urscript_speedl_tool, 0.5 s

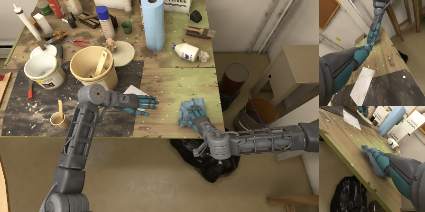R 146 811 292, 5 99 13, -29 -11 95, 30, tips 55 104 75, 26 144 96, 4 154 101, -18 145 97. L -136 732 350, 3 99 10, -98 5 -19, 29, tips 56 -104 74, 27 -143 97, 4 -153 101, -17 -145 98. Base. Camera 1587, -3 89 46, 100 4 0

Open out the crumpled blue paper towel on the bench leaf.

speedl(in_tool([0.000, 0.000, 0.000, 0.00, 0.00, 0.00]), a=5) # right
rq_move(215) # right
set_thumb([0.000, 0.000, 0.000]) # right
set_index([0.000, 0.000, 0.000]) # right
set_middle([-0.001, -0.002, 0.003]) # right
set_ring([0.000, 0.000, 0.000]) # right
speedl(in_tool([-0.002, 0.000, 0.001, 0.00, 0.00, 0.00]), a=5) # left
rq_move(178) # left
set_thumb([0.000, 0.000, 0.000]) # left
set_index([0.000, 0.000, 0.000]) # left
set_middle([0.000, 0.000, 0.000]) # left
set_ring([0.000, 0.000, 0.000]) # left
set_base([0.000, 0.000, 0.000])
